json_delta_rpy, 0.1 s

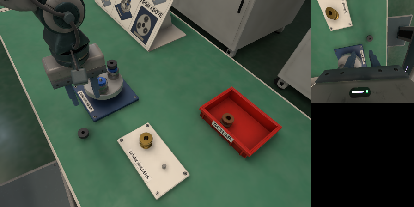R 434 -51 119, 1 -1 -100, -100 0 -1, 41. Base. Camera 398 -411 528, 33 51 -79, 87 -48 5

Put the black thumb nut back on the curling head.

{"arm": {"position": {"x": -9.7, "y": -6.4, "z": -15.1}}}
